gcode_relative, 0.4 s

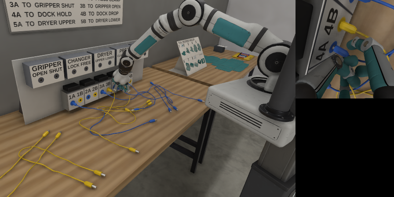R 785 241 66, 48 -4 -87, -84 26 -48, 35, tips 0 29 98, 19 -7 147, 16 22 108, -13 17 146, 14 5 119. Base. Camera -252 791 593, 71 -54 -45, -57 -82 9

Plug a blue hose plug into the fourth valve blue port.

G91 G1 X-11.2 Y-3.2 Z-0.8 A0.8 B-2.7 C1.2 S34.8
